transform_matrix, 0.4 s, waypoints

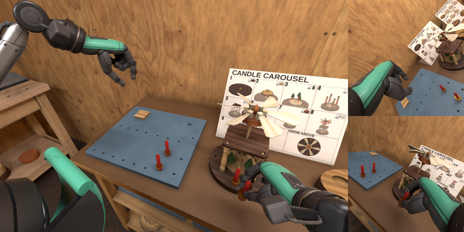R 368 50 136, 3 39 -92, 88 43 21, 5, tips 15 37 124, 24 56 125, 6 56 124, -10 42 56, -22 42 51. L 374 427 335, 25 -7 -97, -93 26 -26, 10, tips 15 -29 124, 15 -65 125, 7 -43 74, -10 -40 66, -22 -39 59. Base. Head 36 32. Camera 108 53 508, 64 50 -58, 59 -80 -5
right matrix: -0.478 0.878 0.030 0.368 0.814 0.430 0.390 0.050 0.329 0.211 -0.920 0.136; gripper: 0.005; thumb: 0.015 0.037 0.124; index: 0.024 0.056 0.125; middle: 0.006 0.056 0.124; ring: -0.010 0.042 0.056; little: -0.022 0.042 0.051
left matrix: -0.271 -0.930 0.250 0.374 -0.963 0.261 -0.072 0.427 0.001 -0.260 -0.966 0.335; gripper: 0.010; thumb: 0.015 -0.029 0.124; index: 0.015 -0.065 0.125; middle: 0.007 -0.043 0.074; ring: -0.010 -0.040 0.066; little: -0.022 -0.039 0.059
base: 0.000 0.000 0.000
head: 0.636 0.557

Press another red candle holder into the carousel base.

right matrix: -0.476 0.879 0.022 0.442 0.829 0.440 0.345 -0.036 0.294 0.182 -0.938 0.130; gripper: 0.000; thumb: 0.017 0.047 0.120; index: 0.022 0.049 0.123; middle: 0.006 0.054 0.123; ring: -0.010 0.043 0.056; little: -0.021 0.041 0.051
left matrix: -0.270 -0.930 0.249 0.375 -0.963 0.261 -0.071 0.427 0.001 -0.259 -0.966 0.335; index: 0.015 -0.064 0.125; middle: 0.006 -0.044 0.074; little: -0.021 -0.039 0.059
